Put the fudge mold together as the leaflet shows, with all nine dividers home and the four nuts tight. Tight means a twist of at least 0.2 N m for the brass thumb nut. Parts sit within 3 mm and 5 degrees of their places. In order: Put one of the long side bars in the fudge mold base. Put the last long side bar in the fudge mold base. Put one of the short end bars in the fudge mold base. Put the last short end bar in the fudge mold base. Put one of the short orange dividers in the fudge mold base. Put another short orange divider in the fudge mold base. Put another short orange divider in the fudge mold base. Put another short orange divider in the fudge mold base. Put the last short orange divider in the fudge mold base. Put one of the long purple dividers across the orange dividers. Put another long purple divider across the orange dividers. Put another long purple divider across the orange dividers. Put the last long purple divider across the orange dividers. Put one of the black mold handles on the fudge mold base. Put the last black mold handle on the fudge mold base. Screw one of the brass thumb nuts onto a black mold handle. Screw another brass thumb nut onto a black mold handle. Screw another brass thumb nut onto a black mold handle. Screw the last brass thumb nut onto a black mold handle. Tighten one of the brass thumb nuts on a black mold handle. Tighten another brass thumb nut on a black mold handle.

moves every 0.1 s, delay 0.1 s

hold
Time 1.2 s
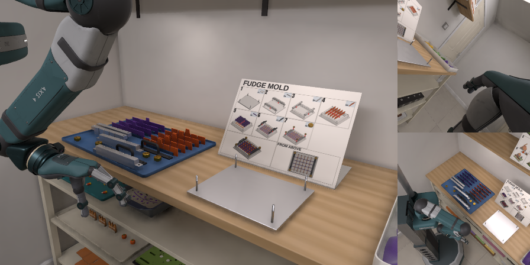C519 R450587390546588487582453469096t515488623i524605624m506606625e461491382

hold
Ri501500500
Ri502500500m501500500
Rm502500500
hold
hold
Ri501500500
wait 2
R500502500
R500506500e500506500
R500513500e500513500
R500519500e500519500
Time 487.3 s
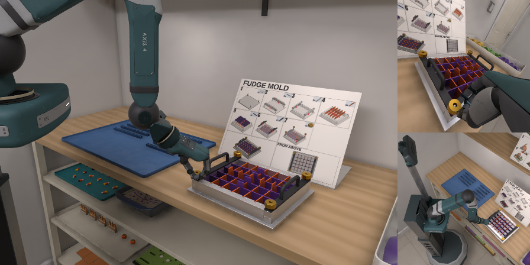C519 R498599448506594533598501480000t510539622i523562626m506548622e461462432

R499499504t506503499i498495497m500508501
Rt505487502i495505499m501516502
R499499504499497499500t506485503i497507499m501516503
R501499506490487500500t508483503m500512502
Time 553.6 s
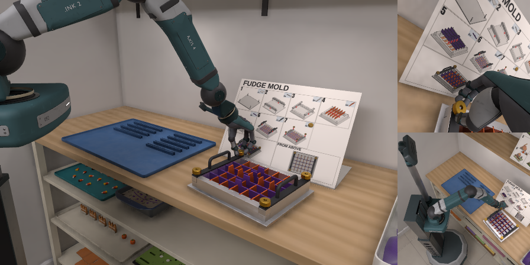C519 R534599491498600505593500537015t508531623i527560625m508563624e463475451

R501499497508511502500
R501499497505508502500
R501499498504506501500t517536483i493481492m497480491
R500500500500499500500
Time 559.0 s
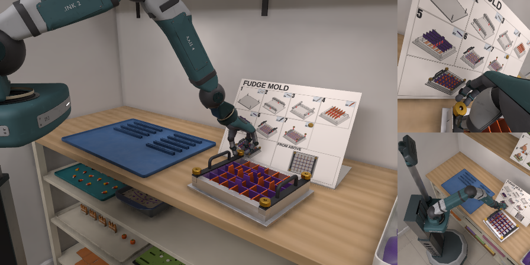C519 R534598491497599515597500524030t507525623i526567625m504571625e463475451

Rt507497501i498504500m502500500
hold
Rt502502500
R500498500
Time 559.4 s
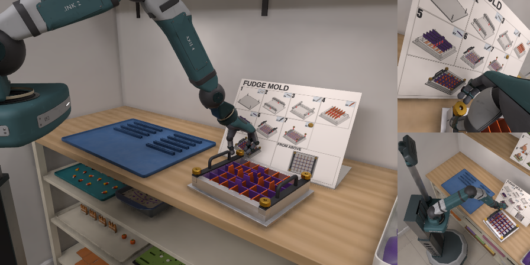C519 R534598491497599515597500524035t514521624i524571625m506571625e463475451

R500493500t501501500
R500487500
R500479500
R500477500
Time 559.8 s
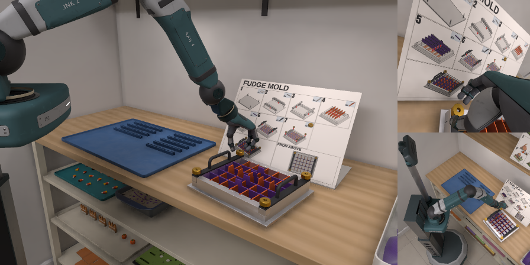C519 R534593491497599515597500524034t515522624i524571625m506571625e461471450

R499485500
hold
hold
hold
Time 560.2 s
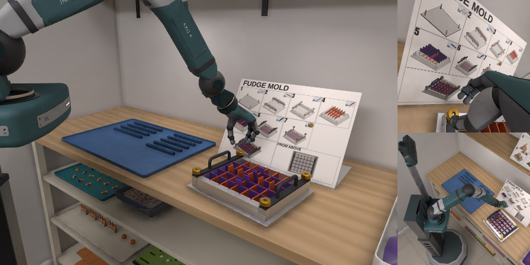C519 R534590491496599515597500524034t515522624i524571625m506571625e460468450

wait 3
R500500501
hold
R500500500
hold
R500498499m500501500
R498491497
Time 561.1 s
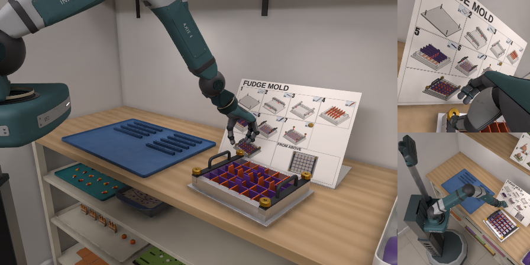C519 R534589492496599515597500524034t515522624i524571625m506571625e460468450

R494484492499499499500t500496500i500504500m500504500
R486477483497497499500
R479473476495496499500t500493500i500507500m500507500
R475474471494495499500
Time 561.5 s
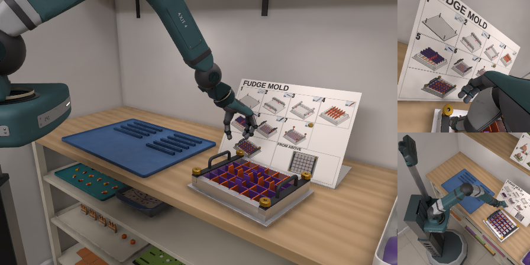C519 R529581485498599511596499528042t515519624i524575625m506575625e455459446

R474476469494495499500t500492500i500507500m500507500
R475479468494496499500
R477481470494496499500t500494500i500505500m500505500
R482485477495497499500
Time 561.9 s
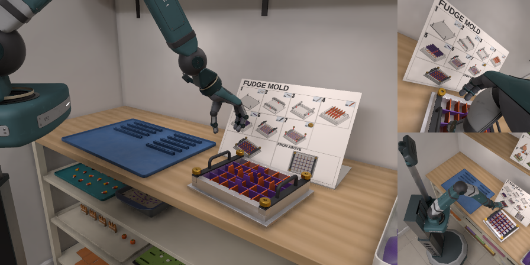C519 R519573474500600504594499533055t515512624i524582625m506582625e448450440

R488490485497498500500
R495496493
hold
R500500499
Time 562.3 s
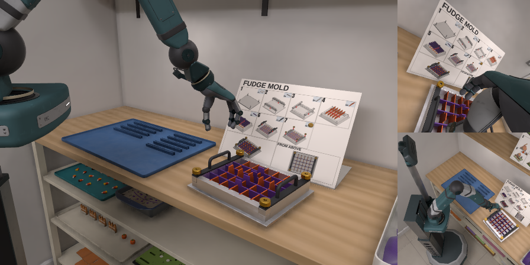C519 R515569468500600500594500535060t515509624i524584625m506584625e442444436

hold
hold
hold
hold
hold
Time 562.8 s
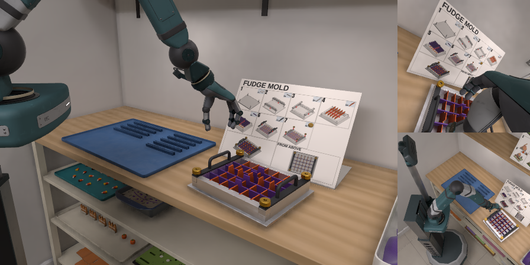C519 R515569468500600500594500535060t515509624i524584625m506584625e442444436

hold
hold
hold
hold
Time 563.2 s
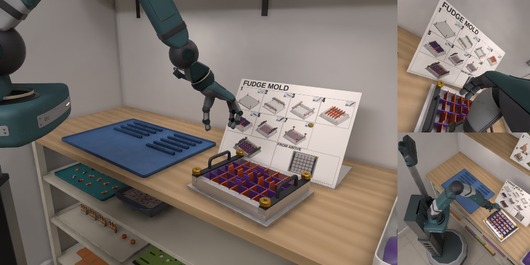C519 R515569468500600500594500535060t515509624i524584625m506584625e442444436

done
